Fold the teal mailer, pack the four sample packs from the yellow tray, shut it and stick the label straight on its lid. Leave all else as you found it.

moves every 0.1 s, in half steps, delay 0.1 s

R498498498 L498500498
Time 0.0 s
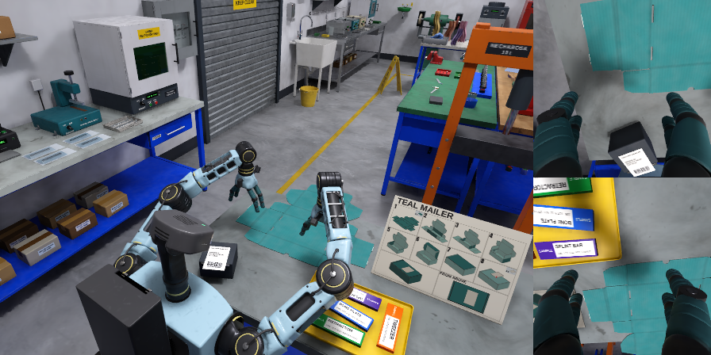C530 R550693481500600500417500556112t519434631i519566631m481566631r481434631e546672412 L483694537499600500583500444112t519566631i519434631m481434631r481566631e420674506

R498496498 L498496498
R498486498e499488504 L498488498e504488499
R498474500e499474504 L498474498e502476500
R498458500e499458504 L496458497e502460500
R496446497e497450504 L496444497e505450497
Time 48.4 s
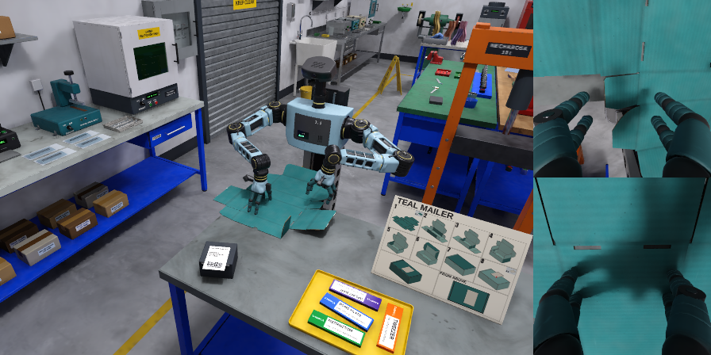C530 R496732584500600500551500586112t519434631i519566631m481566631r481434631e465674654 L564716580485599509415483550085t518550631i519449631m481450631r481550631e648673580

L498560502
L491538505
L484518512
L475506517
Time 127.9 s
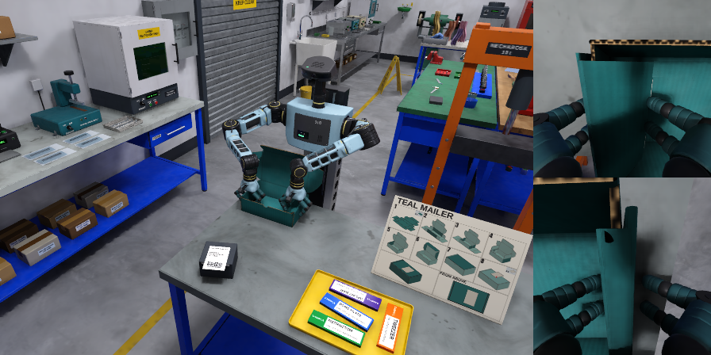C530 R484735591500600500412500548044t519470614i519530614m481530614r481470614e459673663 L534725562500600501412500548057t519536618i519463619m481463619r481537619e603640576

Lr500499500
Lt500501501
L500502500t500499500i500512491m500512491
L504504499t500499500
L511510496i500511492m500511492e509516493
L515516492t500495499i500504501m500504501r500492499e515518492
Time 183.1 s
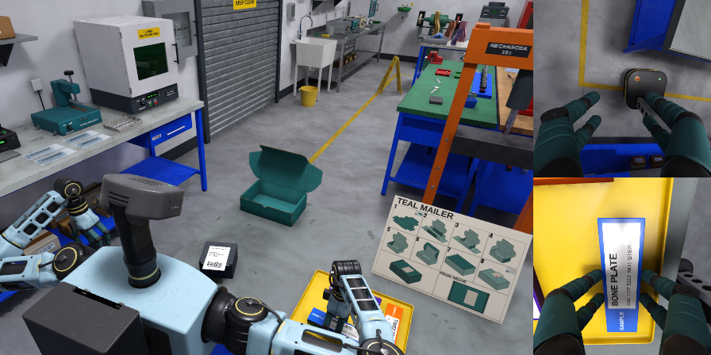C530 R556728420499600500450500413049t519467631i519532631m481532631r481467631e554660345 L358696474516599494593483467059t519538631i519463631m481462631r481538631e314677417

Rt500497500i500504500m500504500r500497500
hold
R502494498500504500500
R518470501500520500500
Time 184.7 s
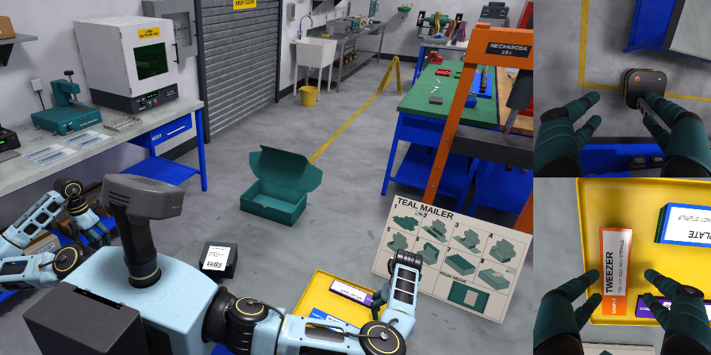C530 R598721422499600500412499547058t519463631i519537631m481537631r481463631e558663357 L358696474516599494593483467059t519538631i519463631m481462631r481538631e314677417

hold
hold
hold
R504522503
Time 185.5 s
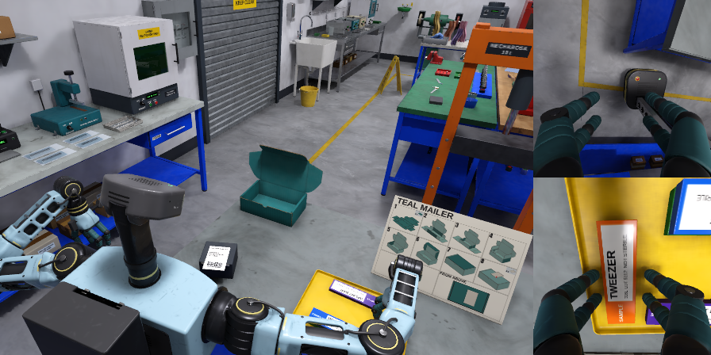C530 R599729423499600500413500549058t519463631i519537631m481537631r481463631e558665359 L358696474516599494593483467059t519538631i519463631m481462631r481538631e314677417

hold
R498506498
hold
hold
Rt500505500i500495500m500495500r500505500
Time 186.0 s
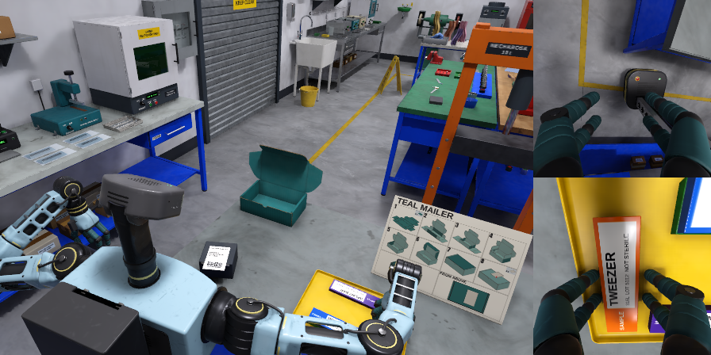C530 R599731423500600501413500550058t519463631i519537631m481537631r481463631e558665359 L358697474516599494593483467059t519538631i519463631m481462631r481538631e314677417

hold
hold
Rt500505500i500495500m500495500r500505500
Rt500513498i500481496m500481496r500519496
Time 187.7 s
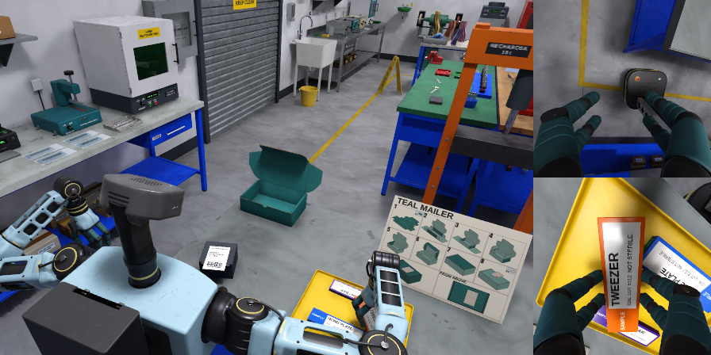C530 R578721422500600501403501475045t519470630i519531631m481531631r481470631e555660348 L358696474516599494593483467059t519538631i519463631m481462631r481538631e314676417

R388502491500386502500i500484496
R402512491500400502500i500485497m500484497r500515497
R422524492500418502500
R453522493500448502500t500508499i500486497m500485497r500514497
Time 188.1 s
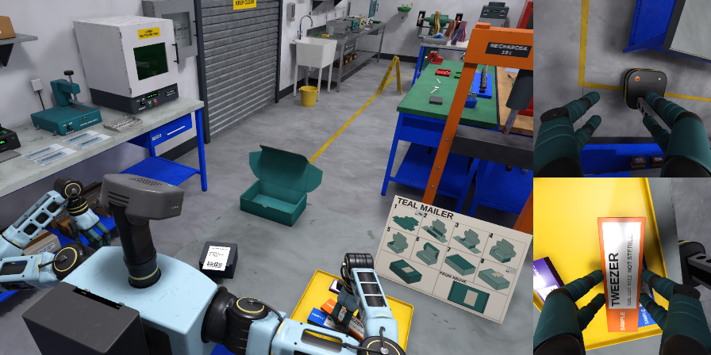C530 R560722421501600500436500423044t519470630i519530631m481530631r481470631e554659344 L358696474516599494593483467059t519538631i519463631m481462631r481538631e314676417

R476514496m500486497
R490504497500490502500i500487498r500513498
hold
hold
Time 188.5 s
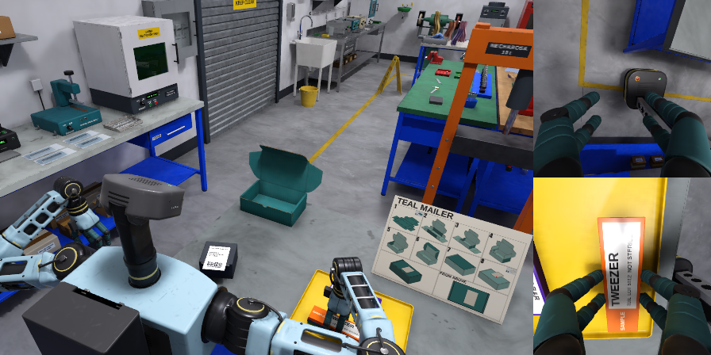C530 R556725420500600500450500414045t519470631i519530631m481530631r481470631e554659344 L358696474516599494593483467059t519538631i519463631m481462631r481538631e314677417

Rt500507499i500488498m500487498r500512498
Rt500504500i500494499m500493499r500506499
Rt500501500i500500499m500500499r500500499
Rt500498500i500502500m500502500r500498500
Rt500496500i500504500m500504500r500496500
Rt500494500i500505500m500505500r500494500
Rt500495500i500505500m500505500
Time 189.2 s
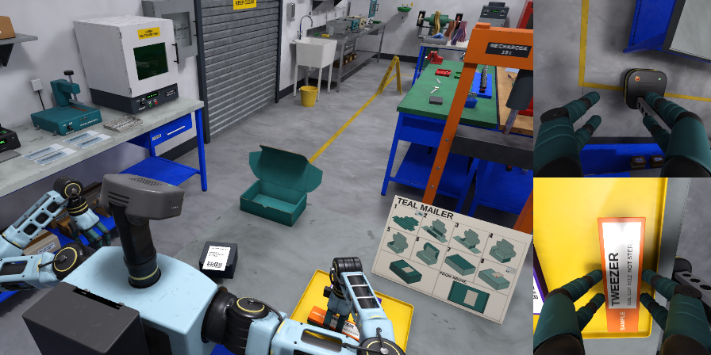C530 R556725420500600500450500413051t519466631i519534631m481534631r481467631e554659344 L358696474516599494593483467059t519538631i519463631m481462631r481538631e314677417

Rt500497500i500503500m500503500r500497500
hold
R505486507
R515460522
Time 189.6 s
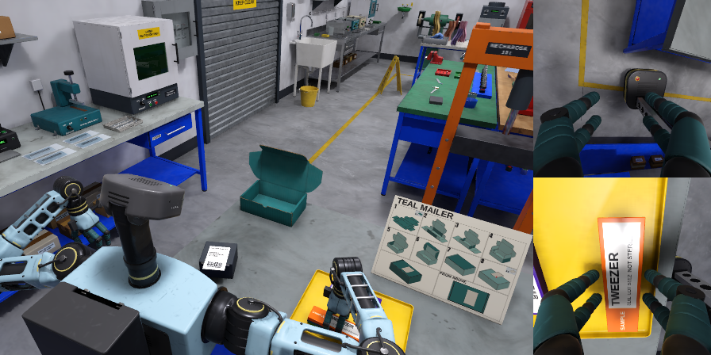C530 R556724420500600500450500413058t519463631i519537631m481537631r481463631e554659344 L358696474516599494593483467059t519538631i519463631m481462631r481538631e314677417

R533450547500502500500
R554460575
R569480595500502500500
R577494609500502500500e523530617
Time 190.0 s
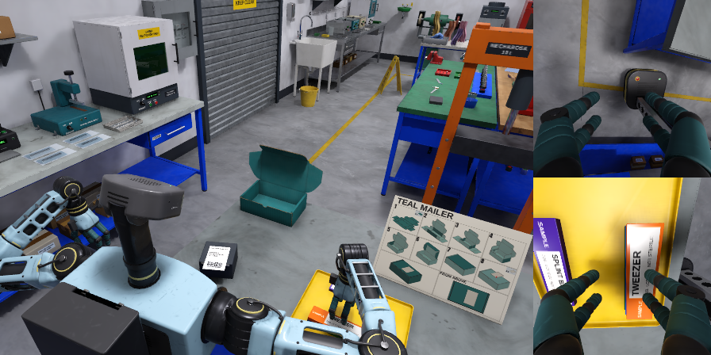C530 R563718431499600499449499414058t519463631i519537631m481537631r481463631e557663355 L358696474516599494593483467059t519538631i519463631m481462631r481538631e314677417

R578508611
R573520606500502498500
R558526584503502496500
R535520550
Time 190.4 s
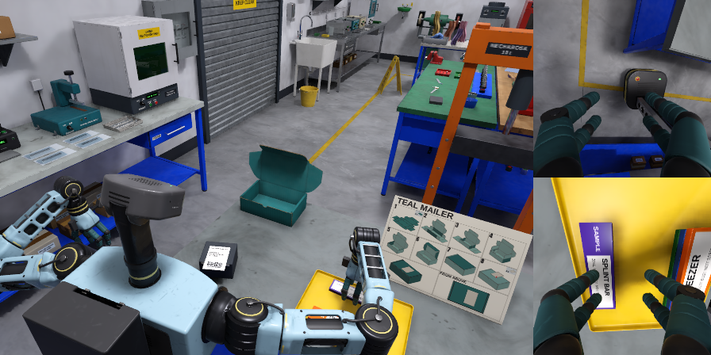C530 R574720447498600499449498414058t519463631i519537631m481537631r481463631e559666370 L358696474516599494593483467059t519538631i519463631m481462631r481538631e314677417

hold
hold
hold
hold
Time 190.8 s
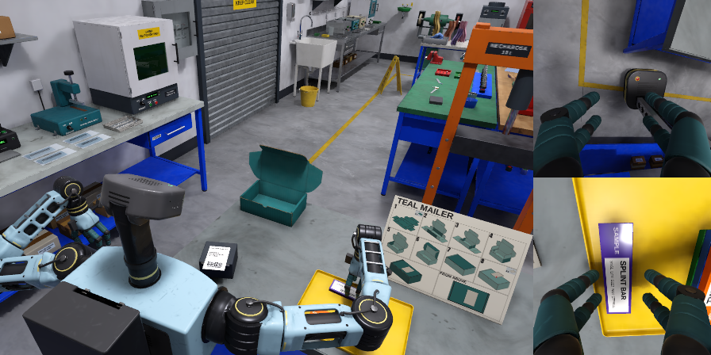C530 R577722451499600500448499414058t519463631i519537631m481537631r481463631e558668377 L358696474516599494593483467059t519538631i519463631m481462631r481538631e314677417

hold
hold
R500498500
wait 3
R496520501
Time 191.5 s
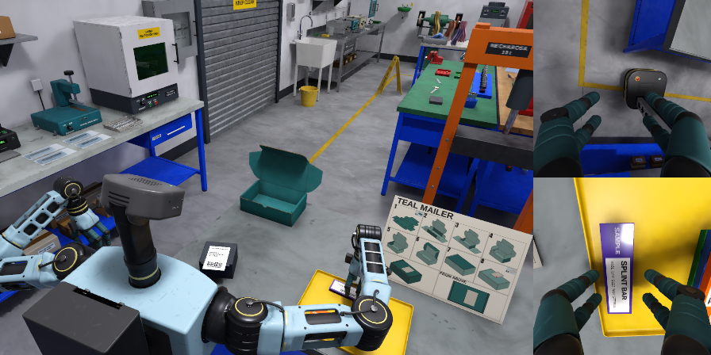C530 R578722452499600500448500414058t519463631i519537631m481537631r481463631e558668377 L358696474516599494593483467059t519538631i519463631m481462631r481538631e314677417

R491540505
R491554503
R494554499
R496538497
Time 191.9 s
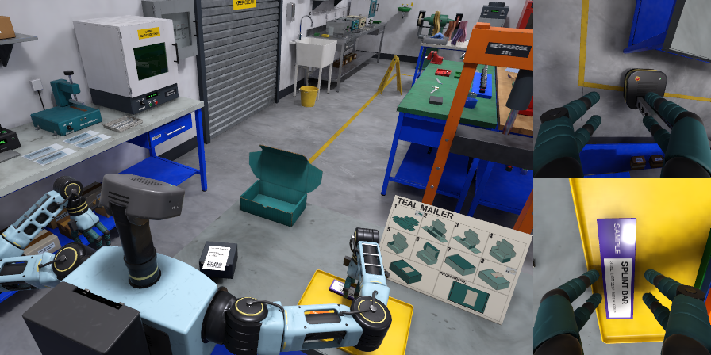C530 R577728452499600500448499414058t519463631i519537631m481537631r481463631e558670378 L358696474516599494593483467059t519538631i519463631m481462631r481538631e314677417

hold
hold
hold
hold
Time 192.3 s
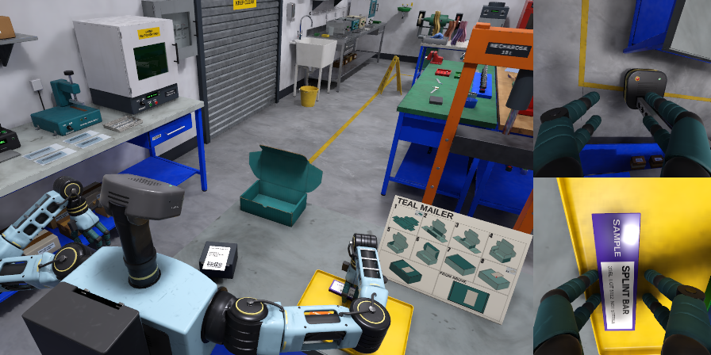C530 R576731452500600500448500414058t519462631i519537631m481537631r481463631e558670378 L358697474516599494593483467059t519538631i519463631m481462631r481538631e314677417

Rt500505500i500495500m500495500r500505500
hold
hold
Rt500505500i500495500m500495500r500505500
Rt500506499i500490499m500490499r500510499
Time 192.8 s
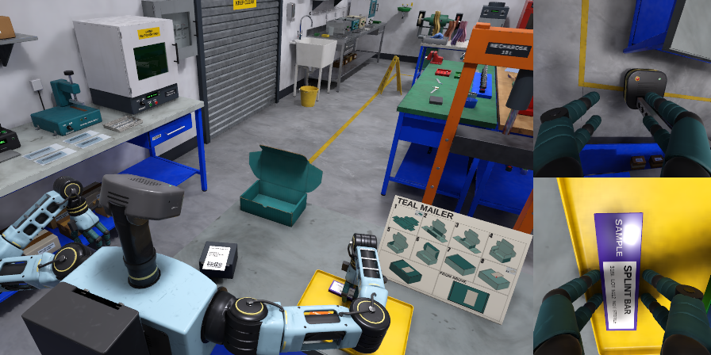C530 R576731452500600500448500414052t519466631i519534631m481534631r481466631e558670378 L358697474516599494593483467059t519538631i519463631m481462631r481538631e314677417

Rt500520496i500471492m500471492r500530492
Rt500530489i500456480m500456480r500544480
Rm500457480r500543480
R502484498t500523493i500464486m500464486r500536486
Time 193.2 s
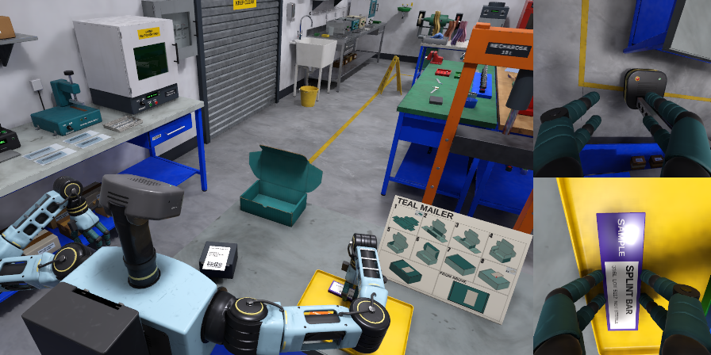C530 R576731452499600500448500414043t519471630i519530630m481530630r481471630e558670378 L358697474516599494593483467059t519538631i519463631m481462631r481538631e314677417

R502452498t500516496i500472491m500472491r500527491
R492428487t500509499i500482496m500482496r500517496
R471424461t500503500i500491499m500491499r500508499
R450440432500498500500t500506499i500488498m500488498r500511498
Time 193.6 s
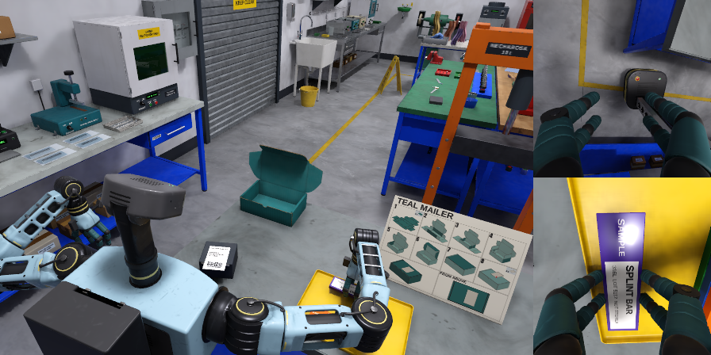C530 R576724451499600500448500414045t519470630i519530631m481531631r481470631e558669377 L358696474516599494593483467059t519538631i519463631m481462631r481538631e314677417

R434464403t500509499i500485497m500485497r500514497
R424482387t500511498i500481496m500481496r500518496
R419492381498498502500i500481495m500481495
R423504391t500510498i500482496m500482496r500517496
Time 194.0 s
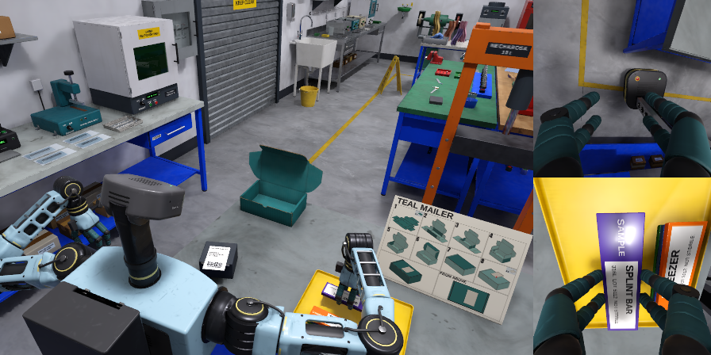C530 R564718434500600501449501414045t519469631i519530631m481530631r481469631e558663357 L358696474516599494593483467059t519538631i519463631m481462631r481538631e314677417

R439520410498498502500t500509498i500484496m500484496r500516496
R457526437i500485497m500485497r500515497
R477518464t500508499i500486497m500486497r500514497
hold
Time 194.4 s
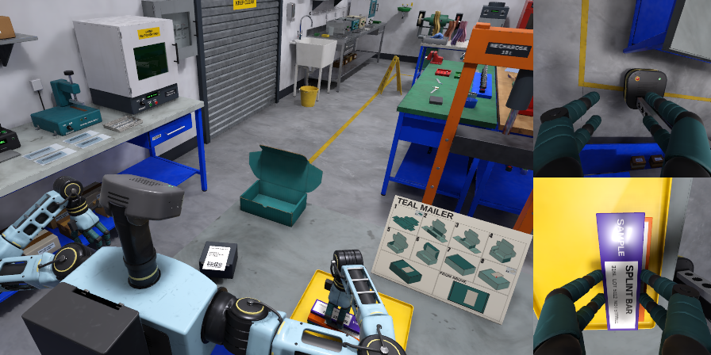C530 R556721422500600500450501414045t519469631i519530631m481530631r481469631e554659345 L358696474516599494593483467059t519538631i519463631m481462631r481538631e314677417

hold
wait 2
R498500498t500504500i500493499m500493499r500507499
Rt500500499i500499500m500501500r500501500
Rt500498500i500502500m500502500r500498500
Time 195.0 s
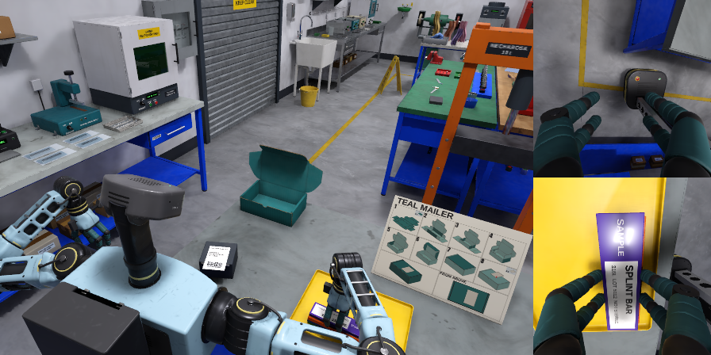C530 R556722421500600500450500414046t519468631i519530631m481531631r481469631e554659345 L358696474516599494593483467059t519538631i519463631m481462631r481538631e314677417

Rt500496500i500504500m500504500r500496500
Rt500490500i500511500m500510500r500490500
Rr500490500
Rt500494500r500493500
Ri500503500r500497500
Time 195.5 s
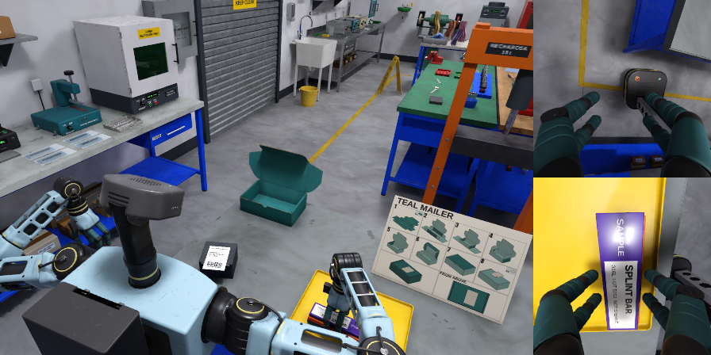C530 R555722421500600500450500414063t519460631i519539631m481539631r481461631e554659345 L358696474516599494593483467059t519538631i519463631m481462631r481538631e314677417

hold
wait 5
R500508498
R500526498
R502544500
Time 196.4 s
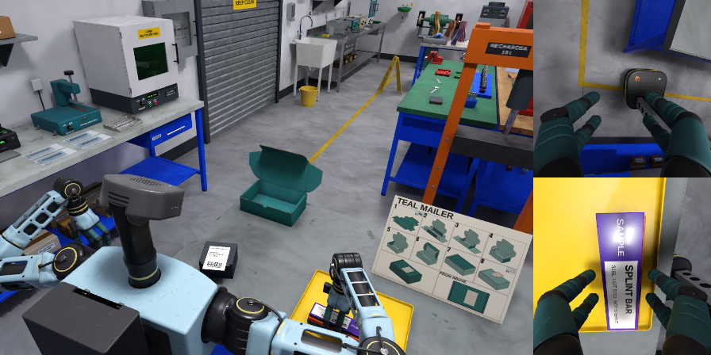C530 R556722421500600500450500414068t519458631i519542631m481542631r481458631e554659345 L358696474516599494593483467059t519538631i519463631m481462631r481538631e314677417

R502552500
R502546500
R500528500
hold
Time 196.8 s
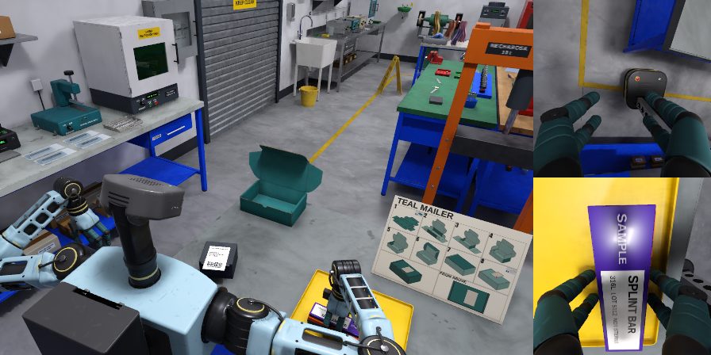C530 R556730422499600500450499413068t519458631i519542631m481542631r481458631e555660346 L358696474516599494593483467059t519538631i519463631m481462631r481538631e314677417

hold
hold
R500502498
Rt500506500i500494500m500494500r500506500
Rt500504500i500495500m500495500r500505500
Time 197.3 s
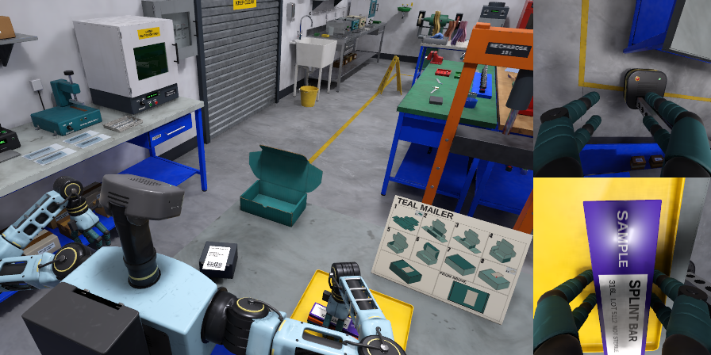C530 R556731422500600500450500413067t519459631i519541631m481541631r481458631e555660346 L358697474516599494593483467059t519538631i519463631m481462631r481538631e314677417

Rt500515499i500477497m500477497r500523497
Rt500527494i500459488m500459488r500541488
Rt500535488i500449477m500450477r500551477
Rt500528490i500459481m500459481r500543480
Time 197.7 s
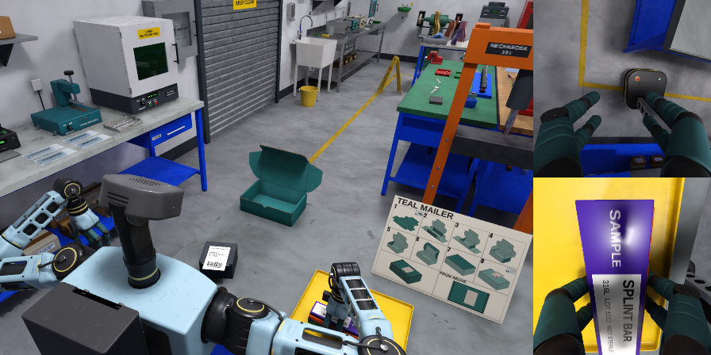C530 R556731422500600500450500414043t519470630i519529630m481529630r481470630e555660346 L358697474516599494593483467059t519538631i519463631m481462631r481538631e314677417

Rt500520494i500467487m500467487r500534487
Rt500513497i500476493m500476493r500524493
Rt500507499i500485497m500485497r500515497
Rm500486497
Rt500509498i500484496m500484496r500517496
Rt500511498i500482495m500481495r500519495
Ri500481495r500520495
R500496498m500480495
R500490498
R502478498
R500466498
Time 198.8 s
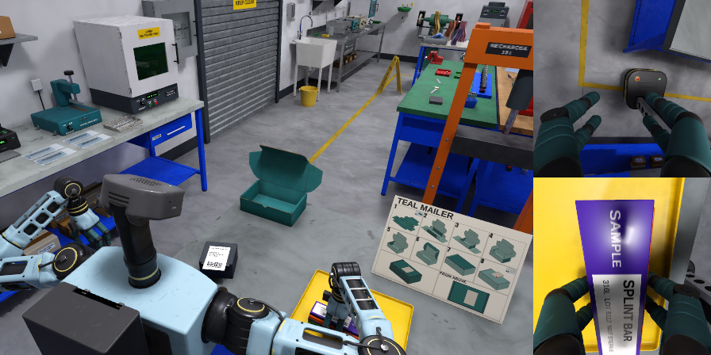C530 R556730422499600500450499414045t519469630i519530630m481530630r481469631e555660346 L358696474516599494593483467059t519538631i519463631m481462631r481538631e314677417

R500450498
R498440498
R498452498
hold
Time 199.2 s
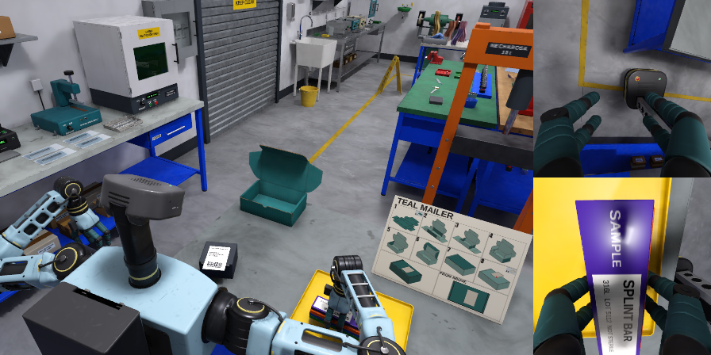C530 R556722422500600500450500414045t519469630i519530630m481530630r481469631e554659345 L358696474516599494593483467059t519538631i519463631m481462631r481538631e314677417

hold
hold
hold
R497460506500484500500
R498426516500468500500
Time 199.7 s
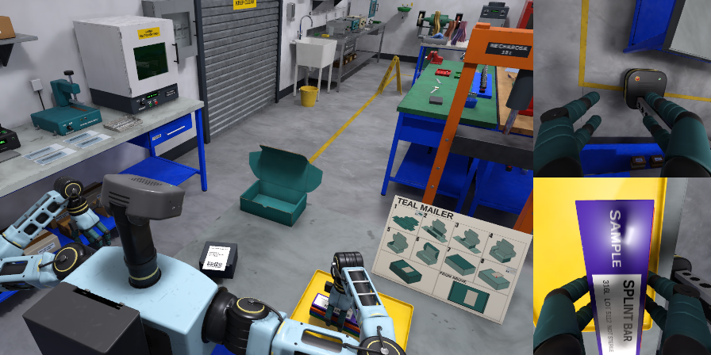C530 R556721421500600500450500414045t519469630i519530630m481530630r481469631e554659345 L358696474516599494593483467059t519538631i519463631m481462631r481538631e314677417

R499408534500452500500
R500416553500442500500
R500438569500436500500
R498458583500434500500e523518590
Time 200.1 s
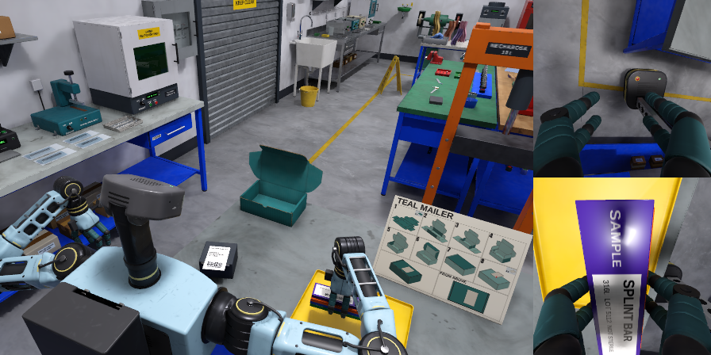C530 R556708428499600500475500403045t519469630i519530630m481530630r481469631e557661353 L358696474516599494593483467059t519538631i519463631m481462631r481538631e314677417

R495472588500432500500e516516595
R490480592500432500500e510514598
R490482596500430498500e503512600
R491482598502432498500e497508601
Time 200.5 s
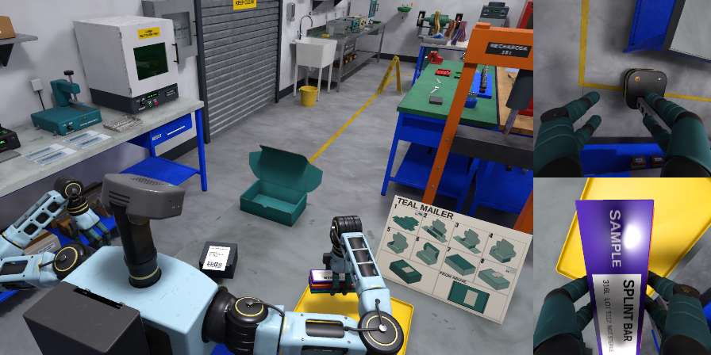C530 R556704440499600499509499400045t519469630i519530630m481530630r481469631e559663366 L358696474516599494593483467059t519538631i519463631m481462631r481538631e314677417

R491482598502432498500e491504598
R492484594502432498500e486502595
R494486594502430498500e480500594
R494488592502430498500e476492595
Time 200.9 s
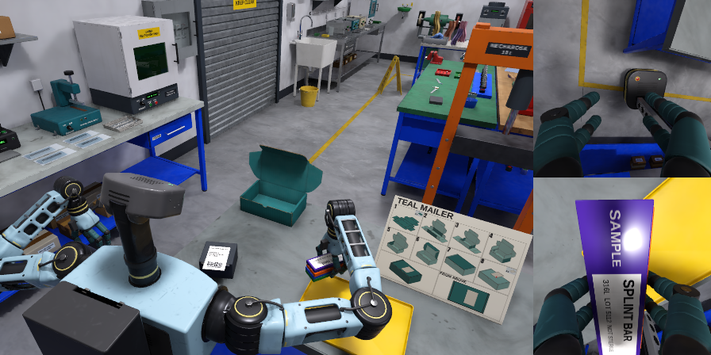C530 R554701458499600499551499414045t519469630i519530630m481530630r481469631e557664387 L358697474516599494593483467059t519538631i519463631m481462631r481538631e314676417

R494488594502432498500
R495486588502436498500
R496488564502454498500
hold
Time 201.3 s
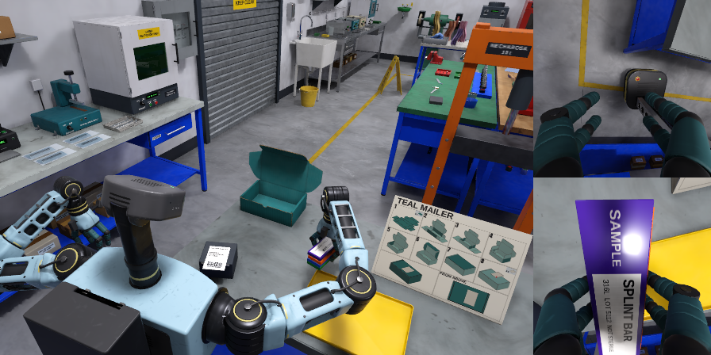C530 R554700472499600498577499437045t519469630i519530630m481530630r481469631e553663398 L358697474516599494593483467059t519538631i519463631m481462631r481538631e314677417

hold
hold
R500496498
hold
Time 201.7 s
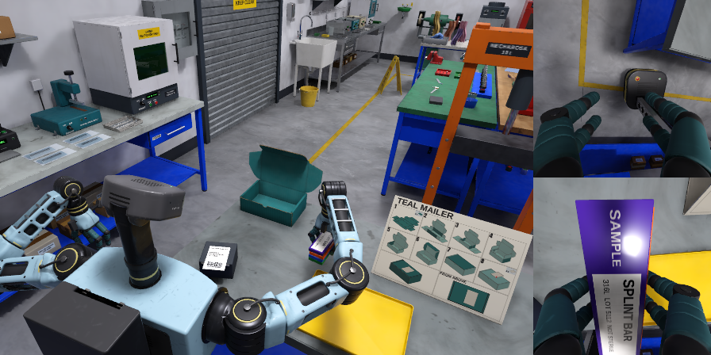C530 R553699476500600499584499446045t519469630i519530630m481530630r481469631e551662402 L358696474516599494593483467059t519538631i519463631m481462631r481538631e314677417

B500502499
B500506496
B499513492
B499521488
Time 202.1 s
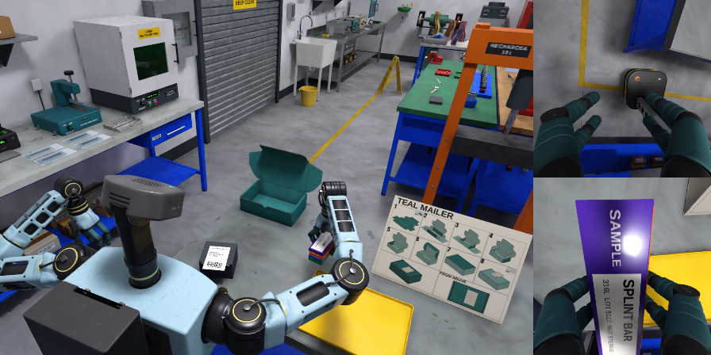C530 R553699476500600499584499445045t519469630i519530630m481530630r481469631e550662402 L358696475516599494593483466059t519538631i519463631m481462631r481538631e313677418

B499528484
B499535480
B499541476
B499547473
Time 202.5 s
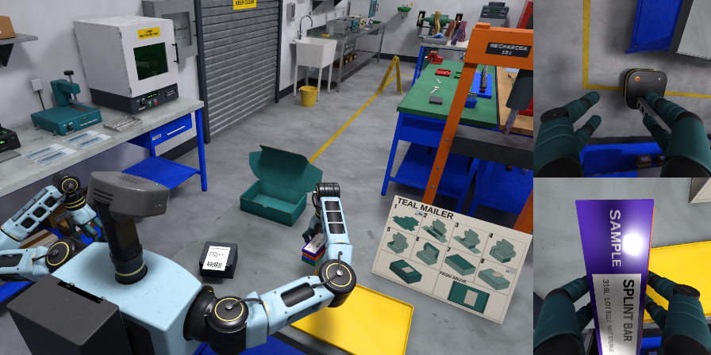C530 R547699474500600499581500441045t519469630i519530630m481530630r481469631e540662401 L352696482516599493591483462059t519538631i519463631m481462631r481538631e304677428

B499551470
B499556467
B499560464
B499564463
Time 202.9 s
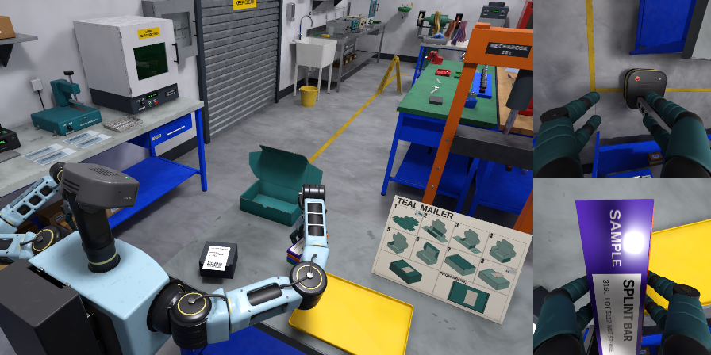C530 R535699472500600499575500434045t519469630i519530630m481530630r481469631e522662399 L341696496515599492587483454059t519538631i519463631m481462631r481538631e289677447

B499566461
B499568460
B499569459
B499570460
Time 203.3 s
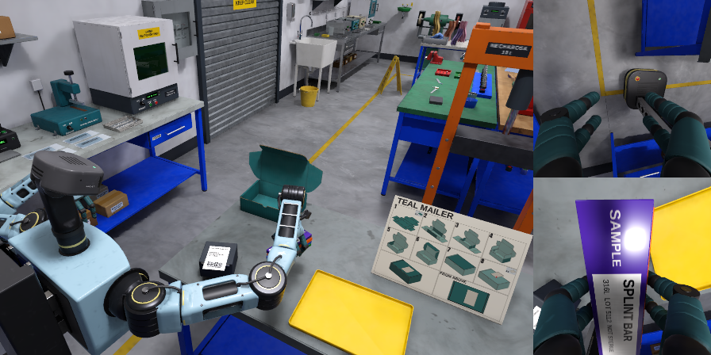C530 R519699469500600499567499426045t519469630i519530630m481530630r481469631e498662398 L329696517514599490581483444059t519538631i519463631m481462631r481538631e272677473

B499569460
B499568460
B499566461
B499563463
